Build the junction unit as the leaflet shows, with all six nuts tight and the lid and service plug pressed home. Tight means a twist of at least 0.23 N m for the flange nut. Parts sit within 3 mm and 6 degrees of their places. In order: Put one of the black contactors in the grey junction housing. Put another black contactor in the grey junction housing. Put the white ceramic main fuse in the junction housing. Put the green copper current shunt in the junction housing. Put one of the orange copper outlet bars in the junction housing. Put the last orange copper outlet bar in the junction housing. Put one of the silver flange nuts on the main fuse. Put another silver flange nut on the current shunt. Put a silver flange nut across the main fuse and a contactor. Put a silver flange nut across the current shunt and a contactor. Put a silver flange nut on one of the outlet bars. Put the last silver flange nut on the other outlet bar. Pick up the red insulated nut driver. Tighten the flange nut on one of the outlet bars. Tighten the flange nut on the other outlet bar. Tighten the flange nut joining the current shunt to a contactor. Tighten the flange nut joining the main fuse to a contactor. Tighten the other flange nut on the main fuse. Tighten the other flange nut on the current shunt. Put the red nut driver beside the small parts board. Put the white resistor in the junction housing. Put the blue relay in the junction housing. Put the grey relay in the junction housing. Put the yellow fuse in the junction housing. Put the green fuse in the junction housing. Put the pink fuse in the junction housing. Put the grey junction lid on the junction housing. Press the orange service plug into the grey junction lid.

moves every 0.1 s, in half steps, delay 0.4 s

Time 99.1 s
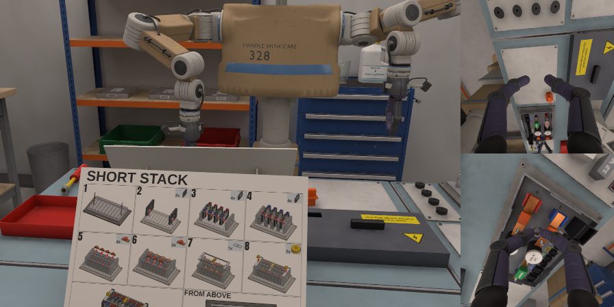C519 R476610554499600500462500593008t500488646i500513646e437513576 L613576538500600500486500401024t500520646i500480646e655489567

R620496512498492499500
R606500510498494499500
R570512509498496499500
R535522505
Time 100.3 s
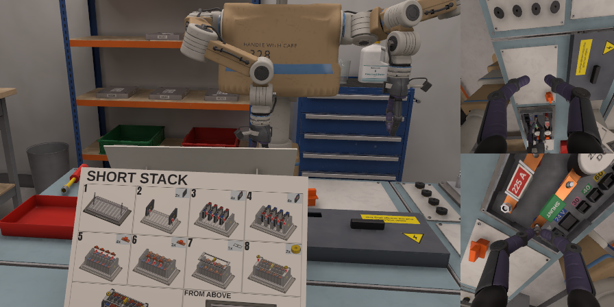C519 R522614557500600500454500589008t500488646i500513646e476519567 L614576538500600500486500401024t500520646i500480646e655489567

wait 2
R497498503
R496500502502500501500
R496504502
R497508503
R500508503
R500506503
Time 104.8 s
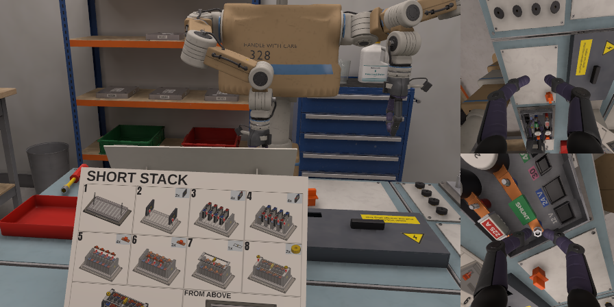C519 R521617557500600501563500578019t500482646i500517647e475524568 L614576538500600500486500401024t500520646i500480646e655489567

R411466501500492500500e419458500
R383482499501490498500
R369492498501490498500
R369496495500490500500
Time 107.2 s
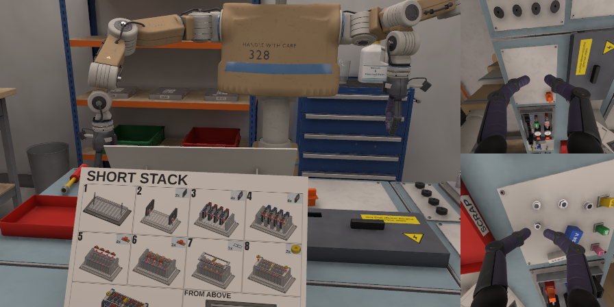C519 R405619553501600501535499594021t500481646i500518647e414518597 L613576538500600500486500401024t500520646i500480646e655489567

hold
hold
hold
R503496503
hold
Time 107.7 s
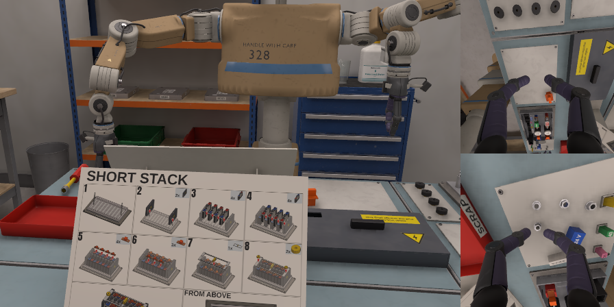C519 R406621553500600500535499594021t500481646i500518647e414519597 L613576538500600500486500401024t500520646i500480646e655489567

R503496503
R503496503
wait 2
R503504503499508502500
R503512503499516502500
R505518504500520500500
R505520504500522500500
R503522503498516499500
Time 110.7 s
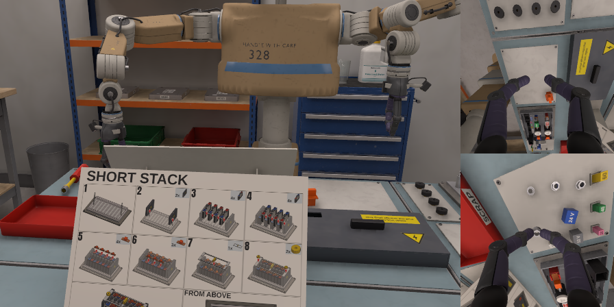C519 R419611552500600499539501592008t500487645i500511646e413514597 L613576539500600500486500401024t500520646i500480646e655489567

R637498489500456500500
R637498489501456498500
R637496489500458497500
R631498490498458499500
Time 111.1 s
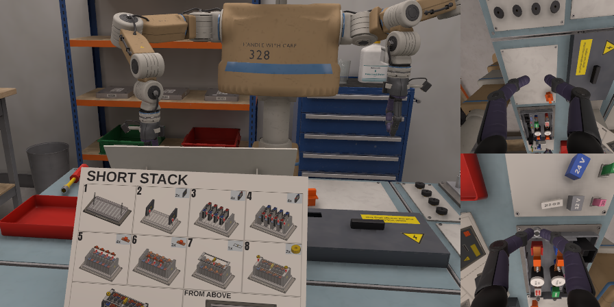C519 R447610548499600500508500600008t500487646i500511646e424513585 L613576538500600500486500401024t500520646i500480646e655489567

R623498490500460500500e607500456
R607498493500466500500
R575510495498476499500
R537524499498488499500
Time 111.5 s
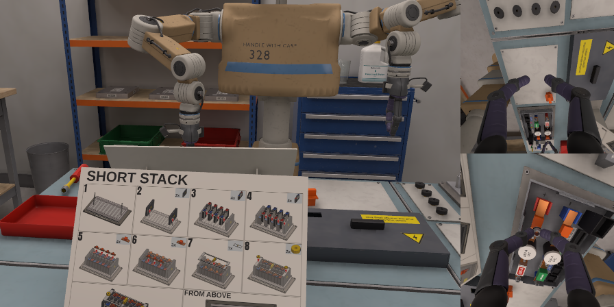C519 R477610545500600500476500597008t500487646i500511646e443514573 L613576538500600500486500401024t500520646i500480646e655489567

R510518501
hold
hold
hold
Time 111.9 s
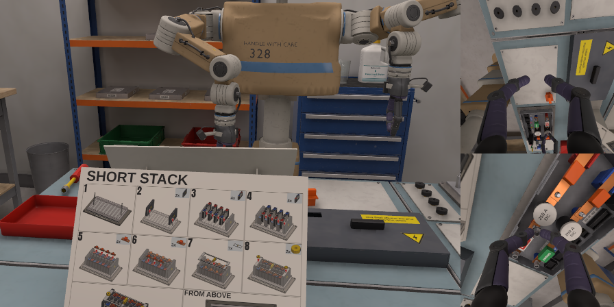C519 R497612543499600500455499589008t500487646i500511646e459516568 L614576538500600500486500401024t500520646i500480646e655488566

hold
hold
hold
R495498503
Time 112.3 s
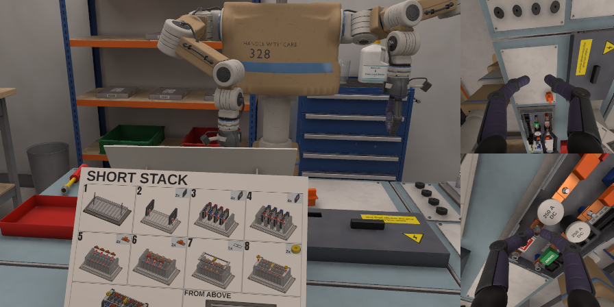C519 R498614543500600500454500589008t500487646i500511646e459517568 L613576538500600500486500401024t500520646i500480646e655488566

hold
hold
hold
hold
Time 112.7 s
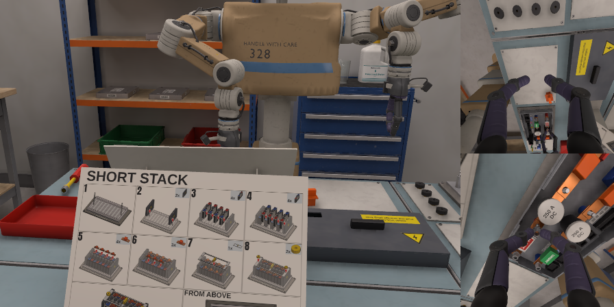C519 R497614543500600500455500589008t500487646i500511646e459517568 L614576538500600500486500401024t500520646i500480646e655488566

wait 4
R497500503
hold
R497504503
R499506504
R499508504
R497506503
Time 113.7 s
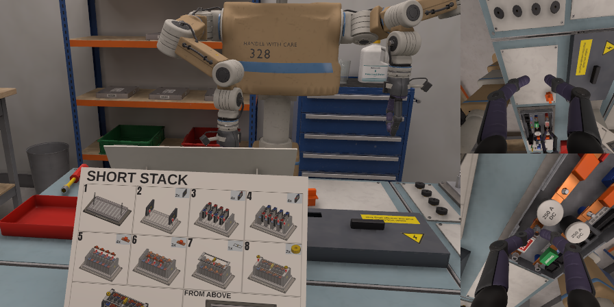C519 R497615543500600500454500589008t500487646i500511646e459517568 L614576538500600500486500401024t500520646i500480646e655488566

R497504503
R497502503
hold
hold
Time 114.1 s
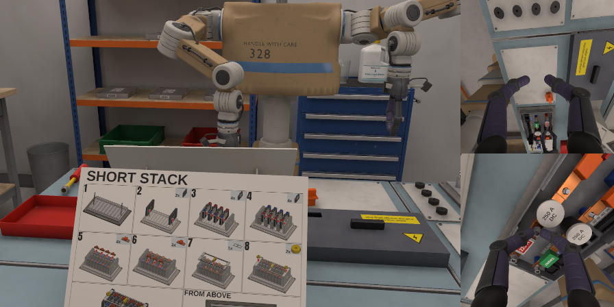C519 R497617543500600500455500589008t500487646i500511646e459518569 L614576538500600500486500401024t500520646i500480646e655488566

R497498503500538500500
R497498503500578500500
R499498502500598500500
R500498503500604500500
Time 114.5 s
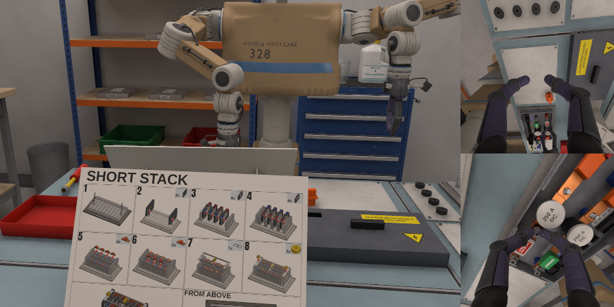C519 R497617543500600500455500589008t500487646i500511646e459519569 L614576538500600500486500401024t500520646i500480646e655488566

R499498504500606500500
R497498503500600500500
R497498503500560500500
R497498503500520500500
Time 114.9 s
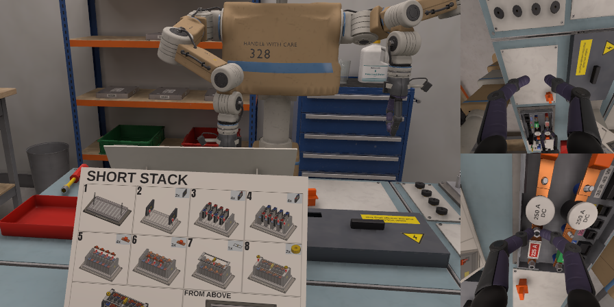C519 R497617543500600500519500598008t500487646i500511646e458523569 L614576538500600500486500401024t500520646i500480646e655488566

hold
hold
Rt500507497i500491497
Rt500502499i500497499
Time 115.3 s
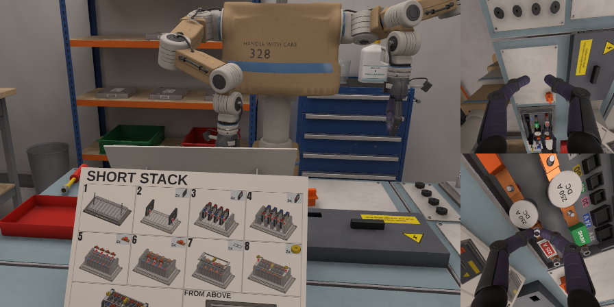C519 R497617543500600501562500578008t500487646i500511646e457526570 L614576538500600500486500401024t500520646i500480646e655488566

Rt500499500i500501500
Rt500496500i500503500
Rt500495500i500504499
hold
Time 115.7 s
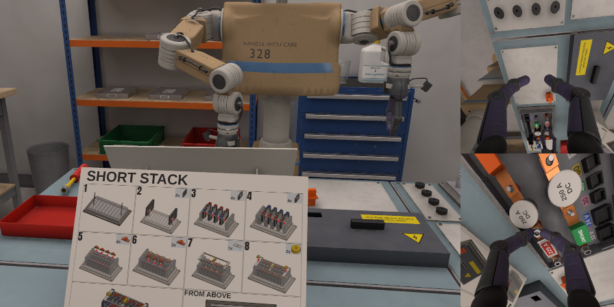C519 R497617543500600501562500578009t500487646i500512647e457526570 L614576538500600500486500401024t500520646i500480646e655488566

Rt500499500i500502500
Ri500502500
Rt500500501
Rt500499500i500501500
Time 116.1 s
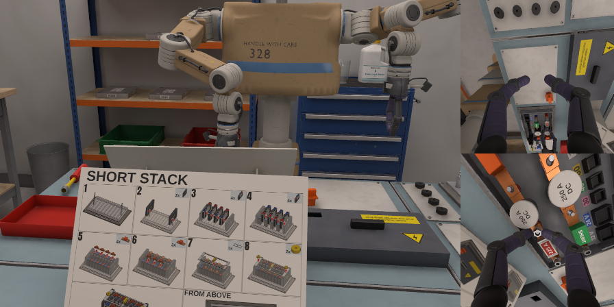C519 R497617543500600501562500578016t500483646i500515646e457526570 L614576538500600500486500401024t500520646i500480646e655488566

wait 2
R496476505i500501500e498474493
R486454507e485450493
R450454516500496500500e456444503
R413466524500494500500e425458518
R386482530501490498500e402474536
R372494534501488498500e398484548
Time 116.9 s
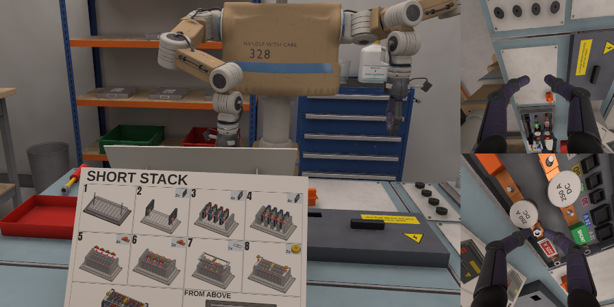C519 R497614543500600500562500578020t500481646i500518646e455521569 L614576538500600500486500401024t500520646i500480646e655489567

R368496536500488500500
R372498534502488501500
R374498536502488501500
R375498534500488500500
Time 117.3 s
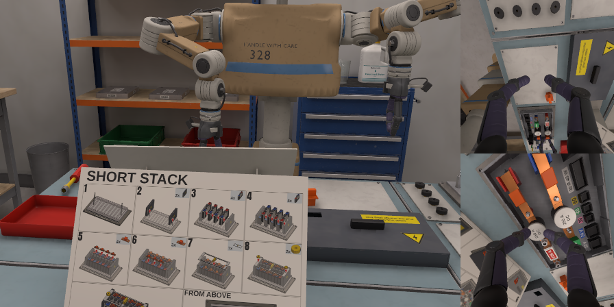C519 R481608547500600500559500581021t500481646i500518646e441515574 L614576538500600500486500401024t500520646i500480646e655489567

R372498534500488500500
R370498535500488500500
R370498535500488500500
R372498534500488503500
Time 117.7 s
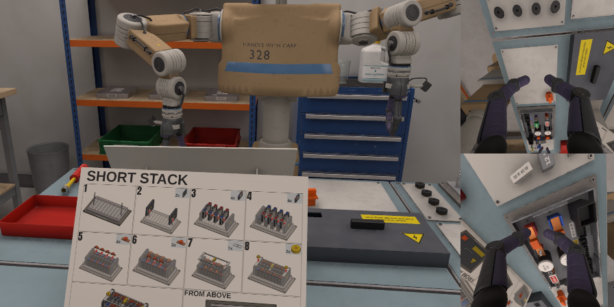C519 R450608556500600500550500587021t500481646i500518646e417512593 L613576538500600500486500401024t500520646i500480646e655489567

R379500532500490503500
R386508530499490502500
R417526522499492502500
R452542514500494503500
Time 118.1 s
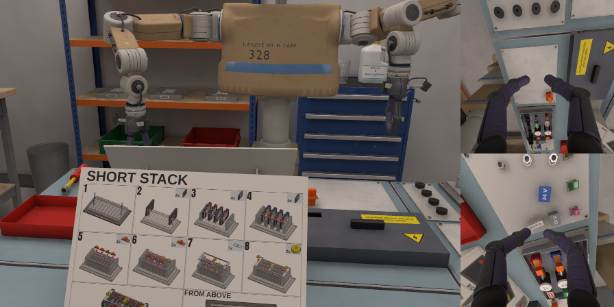C519 R421609563501600500542500591021t500481646i500518646e406511609 L613576538500600500486500401024t500520646i500480646e655489567

R482540506
R496530502
R502518501
R503508503
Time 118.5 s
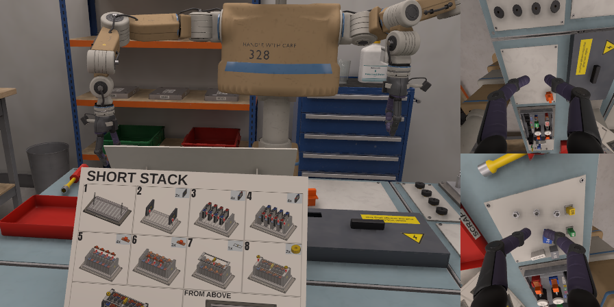C519 R400613569501600500536500593021t500481646i500518646e405514613 L613576538500600500486500401024t500520646i500480646e655489567

R503504503
hold
hold
hold
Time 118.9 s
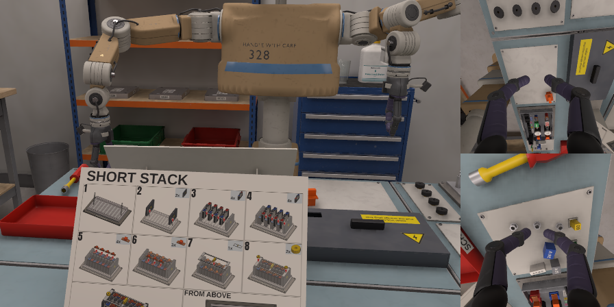C519 R398620569500600500535500594021t500481646i500518646e405517612 L613576538500600500486500401024t500520646i500480646e655489567

hold
hold
R504496501
R507496501
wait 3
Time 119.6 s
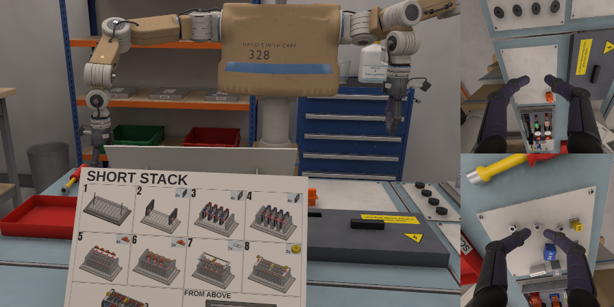C519 R398620569500600500535500594021t500481646i500518646e405517612 L613576538500600500486500401024t500520646i500480646e655489567

R502512501500502500500
R503528503
R504534501500504500500
R504528501
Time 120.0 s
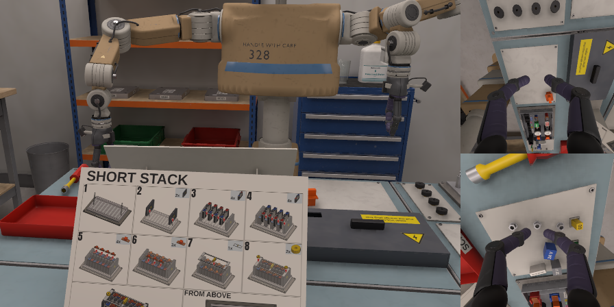C519 R399620569500600500535500594021t500481646i500518646e405517612 L613576538500600500486500401024t500520646i500480646e655489567

R503516503
hold
hold
Rt500504500i500496500
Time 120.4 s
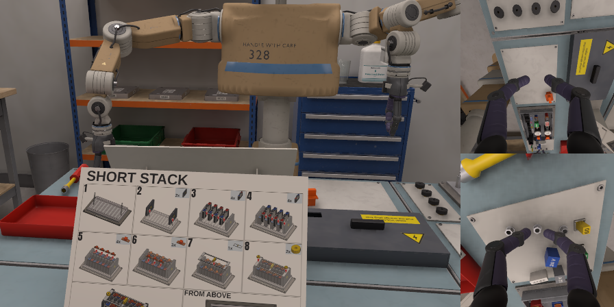C519 R399627569500600501537499593021t500481646i500518646e407520610 L613576538500600500486500401024t500520646i500480646e655489567

R502498501
Rt500504500
Rt500504500i500496500
Rt500504500i500496500
R502494504t500504500i500496500
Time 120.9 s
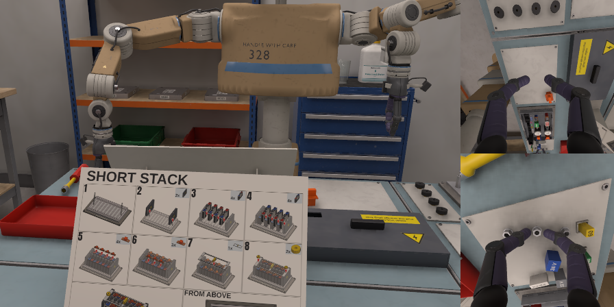C519 R399628569500600500538500593017t500483646i500517646e407521609 L613576538500600500486500401024t500520646i500480646e655489567

R502476504t500501499i500498499
R504452501t500504498i500493497
R513426500498498499500t500507496i500488494
R531412500500494500500t500508497i500488495e490452518
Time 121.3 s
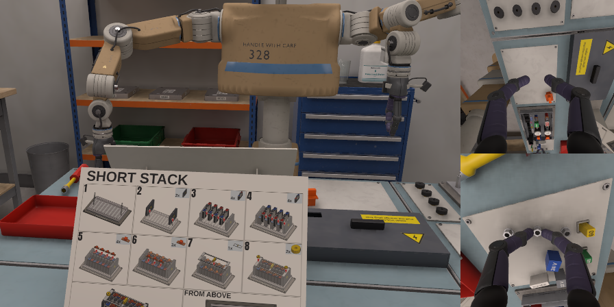C519 R400628569500600500538500593011t500487646i500514647e407521609 L613576538500600500486500401024t500520646i500480646e655489567

R571434496500484500500t500508497
R607468493501474498500
R627488491503468500500
R630496491503468500500
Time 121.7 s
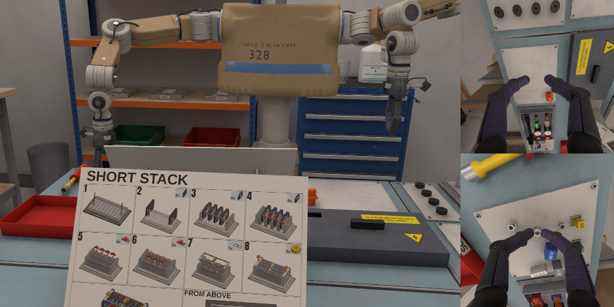C519 R401617568500600499536500593009t500487645i500512646e404514614 L613576538500600500486500401024t500520646i500480646e655489567

R630498494501468498500
R633496494500468497500e546500423
R630496494501468498500
R627496491500468500500
